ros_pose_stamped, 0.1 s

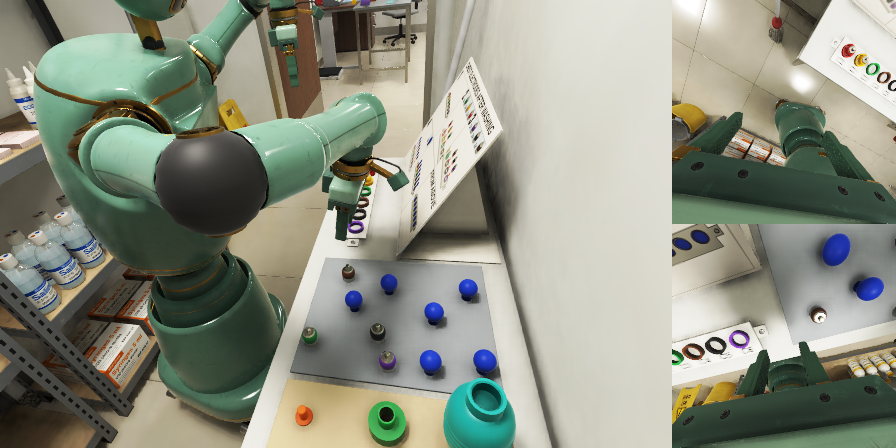R 435 -228 81, -18 7 -98, -34 -94 -1, 41. L 374 226 249, 0 0 -100, 0 -100 0, 110. Camera 410 -754 489, 2 79 -61, 99 -10 -11
right_pose: {position: {x: 0.4353, y: -0.2277, z: 0.0806}, orientation: {x: -0.980, y: 0.173, z: 0.093, w: 0.020}}
right_gripper: {position: 0.0414}
left_pose: {position: {x: 0.3743, y: 0.2265, z: 0.2490}, orientation: {x: 1.000, y: 0.000, z: -0.001, w: 0.001}}
left_gripper: {position: 0.1100}

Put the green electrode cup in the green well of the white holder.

right_pose: {position: {x: 0.4146, y: -0.2760, z: 0.0814}, orientation: {x: -0.981, y: 0.181, z: 0.063, w: 0.012}}
left_pose: {position: {x: 0.3741, y: 0.2267, z: 0.2491}, orientation: {x: 1.000, y: 0.000, z: -0.001, w: 0.000}}
